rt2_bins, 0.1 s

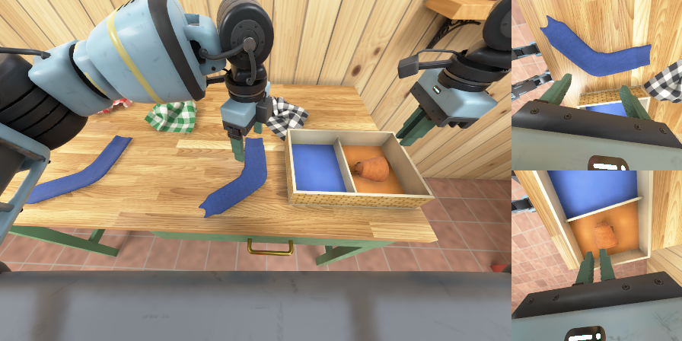R 478 -327 982, 0 0 -100, 100 -8 0, 12. L 489 17 957, 0 -1 -100, 91 -42 1, 88. Base. Head 0 55. Camera 204 2 1246, 57 0 -82, 0 -100 0

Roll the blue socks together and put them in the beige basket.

0 128 128 128 128 128 128 227 128 128 128 128 128 128 51 128 133 128 128 128
